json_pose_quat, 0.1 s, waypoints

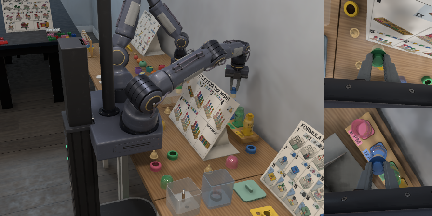R 643 81 205, 7 13 -99, 88 -48 0, 20. L 384 192 220, 0 0 -100, 20 -98 0, 20. Base. Camera -307 -1322 954, 32 82 -47, 93 -35 3
{"right": {"position": [0.643, 0.081, 0.205], "rotation": [0.039, -0.858, -0.508, -0.061], "gripper": 0.020}, "left": {"position": [0.384, 0.192, 0.220], "rotation": [0.001, 0.995, 0.099, 0.001], "gripper": 0.020}, "base": [0.000, 0.000, 0.000]}

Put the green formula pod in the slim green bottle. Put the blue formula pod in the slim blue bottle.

{"right": {"position": [0.643, 0.081, 0.197], "rotation": [0.038, -0.858, -0.508, -0.061], "gripper": 0.014}, "left": {"rotation": [0.001, 0.995, 0.104, -0.002], "gripper": 0.013}, "base": [0.001, 0.000, 0.000]}
